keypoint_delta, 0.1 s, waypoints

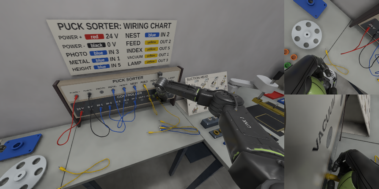R 109 477 610, -48 78 41, 88 42 22, 8, tips 16 31 105, 18 65 107, 6 43 71, -10 40 64, -22 40 56. L -381 282 138, 85 49 21, 53 -82 -23, 14, tips 17 -26 106, 17 -68 108, 7 -44 74, -10 -40 66, -21 -39 59. Base. Head -17 36. Camera 608, 0 59 81, 100 0 0

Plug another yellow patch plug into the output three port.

R501500500489494497505502503t502492502i499503500m500500505r500500502l500500502 L501499499497505502501498500t500500499i500500500m500500499r500500499l501501499 B500500499 E503500
